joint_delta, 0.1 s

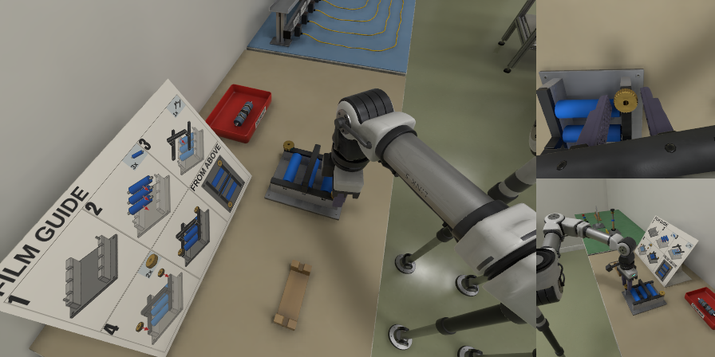R joints -85 102 89 135 81 82 -61, 567 98 70, 0 0 -100, -20 98 0, 37. Torso joints 601. Base. Camera 590 429 576, 22 -52 -82, -94 -33 -4

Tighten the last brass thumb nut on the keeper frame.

R501512505501497490235500 B500500500
